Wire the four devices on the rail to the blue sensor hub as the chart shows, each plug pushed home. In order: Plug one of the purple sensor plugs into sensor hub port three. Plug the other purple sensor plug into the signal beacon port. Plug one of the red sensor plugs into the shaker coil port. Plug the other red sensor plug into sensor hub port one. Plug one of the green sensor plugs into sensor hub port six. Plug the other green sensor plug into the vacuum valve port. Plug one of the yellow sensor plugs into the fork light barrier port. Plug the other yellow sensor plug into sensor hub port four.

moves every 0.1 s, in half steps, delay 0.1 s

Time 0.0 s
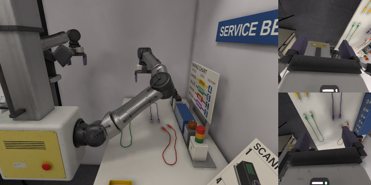C520 R510570495500600500600500498094e529554422 L399543503500600500600500497094e340526455

hold
R500494500 L500494500
R500482500e500482500 L500482500e500482500
R500464500e500464500 L500464500e500464500
R500450500e500454500 L500452500e502456501
R500448500e497454501 L499448502e504458500
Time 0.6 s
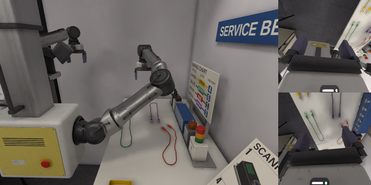C520 R510565495500600500600500497094e529550422 L399538503500600500600500497094e340523455

R500456500e499456502 L500454500e503458499
R500460500e500458500 L500460500e500458500
R500464500e503460499 L500464500e497458501
R500474500e505468498 L500474500e493462501
L500490500
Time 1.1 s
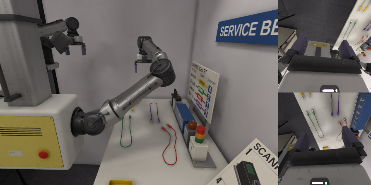C520 R510553495500600500600500498094e528538422 L399526503500600500600500497094e340511455

hold
hold
hold
hold
B499500502
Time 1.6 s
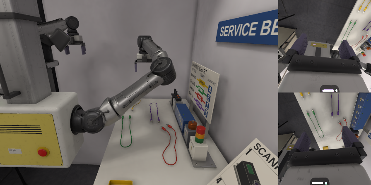C520 R510553495500600500600500497094e529537422 L399526503500600500600500497094e340509455

B497500511
B492500525
B487500540
B483501552
B480502562
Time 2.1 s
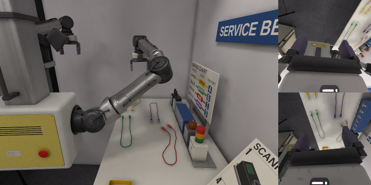C520 R501552501500600500600500506094e527537427 L390526499500600500600500506094e336509448

B477503570
B476504574
B476506574
B478507571
B480507565
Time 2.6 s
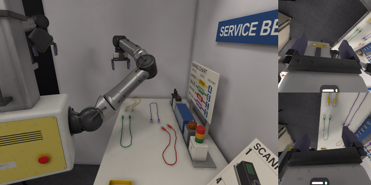C520 R467553512500600500595500532094e512537448 L360526482500600500595500532094e321509420

B483507556
B487506544
B492504531
B496502516
hold
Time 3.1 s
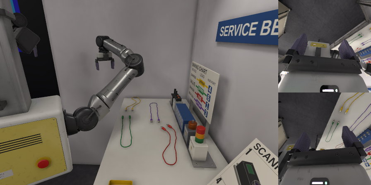C520 R442553515500600500588500547094e495537460 L342526466500600500588500547094e314509396

hold
hold
hold
hold
hold
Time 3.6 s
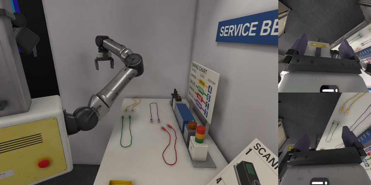C520 R442553515500600500588500547094e495537461 L342526467500600500588500547094e314509396

hold
R497498501502500501500
R494498503
R491498504504502500500
R491496504504502500500e496504507
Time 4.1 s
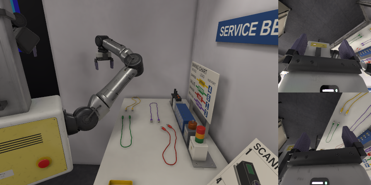C520 R441552515499600501588500547094e495536461 L342526467500600500588500547094e314509396

R488494505506502501500e497508510
R486496506506502501500e495506509
R483494507508502502500e494504508
R483492507508502502500e493504510
R480492508510504503500e494504511
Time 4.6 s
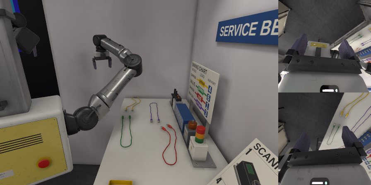C520 R437551517498600507589498545094e493537463 L342526467500600500588500547094e314509396

R477490509512504504500e494506512
R477490510512504504500e492508511
R477488510513504505500e491508513
R475486509515506506500e491508513
R472486510514506507500e492510516
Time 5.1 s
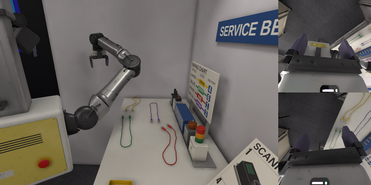C520 R431548519496598518591496541094e491539466 L342526467500600500588500547094e314509396

R471484512513506509500e489510517
R471482512515506510500e490512515
R472482510517508511500e490512515
R470480509516508513500e491514518
R469476511516508517500e490516520
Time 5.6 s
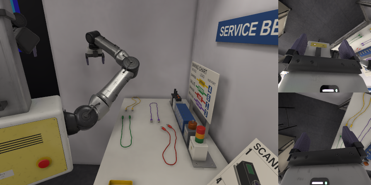C520 R424543522489594532594499535094e488542470 L342526467500600500588500547094e314509396

R471474512518508518500e491518518
R474472511517510520500e491520518
R477470510516510522500e491520518
R478468511515512524500e491522518
R480466512516512526500e491524518
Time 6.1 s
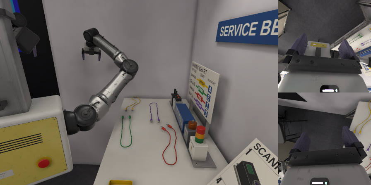C520 R417536525476585547595512527094e486546475 L342526467500600500588500547094e314509395

R485464512516514529500e490526520
R490462511516514531500e493528519
R494462511515514532500e493528517
R500460513514516534500e493530517
R508458515512516538500e493532517
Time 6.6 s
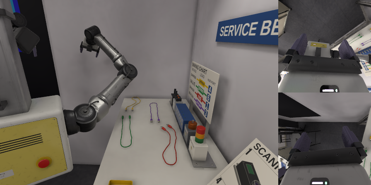C520 R414526528462569562592535518094e483553479 L342526467500600500588500547094e314509396

R515456515511516540500e497534514
R524458515510518541500e497536514
R533458515511520544500e497538514
R541458517510520546500e498538512
R550460517507520547500e499540511
